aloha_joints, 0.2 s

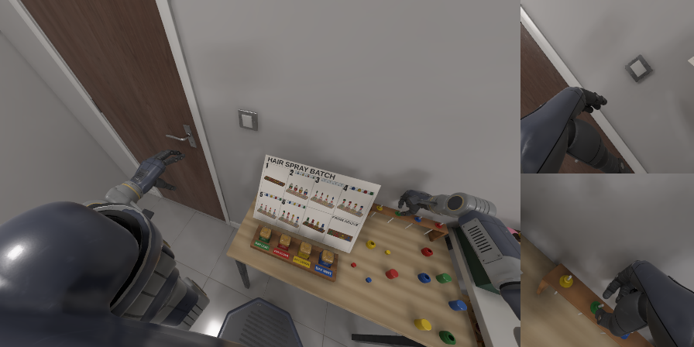R joints 47 63 -76 51 67 -47 -11, 656 -353 119, 0 0 -100, 98 18 0, 8, tips 15 31 124, 16 64 125, 6 43 74, -10 40 65, -21 39 59. L joints 92 6 -15 114 78 -81 -58, 365 452 293, 71 1 -71, -71 -1 -71, 96, tips 15 12 123, 21 -106 124, 4 -106 125, -13 -107 122, -28 -104 102. Torso joints 731. Base. Camera 106 30 731, 62 26 -74, 39 -92 0
[1.599, 0.106, -0.260, 1.992, 1.354, -1.420, -1.011, 1.00, 0.015, 0.012, 0.123, 0.021, -0.106, 0.124, 0.004, -0.106, 0.125, -0.013, -0.107, 0.122, -0.028, -0.104, 0.102, 0.823, 1.105, -1.334, 0.893, 1.176, -0.812, -0.187, 0.09, 0.015, 0.031, 0.124, 0.016, 0.064, 0.125, 0.006, 0.043, 0.074, -0.010, 0.040, 0.065, -0.021, 0.039, 0.059, 0.731, 0.000, 0.000, 0.000]

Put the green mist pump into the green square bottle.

[1.599, 0.106, -0.259, 1.992, 1.354, -1.420, -1.011, 1.00, 0.015, 0.012, 0.123, 0.021, -0.106, 0.124, 0.004, -0.106, 0.125, -0.013, -0.107, 0.122, -0.028, -0.104, 0.102, 0.815, 1.089, -1.332, 0.873, 1.173, -0.793, -0.202, 0.09, 0.014, 0.029, 0.125, 0.015, 0.065, 0.126, 0.006, 0.043, 0.075, -0.011, 0.040, 0.066, -0.021, 0.039, 0.060, 0.731, 0.000, 0.000, 0.000]
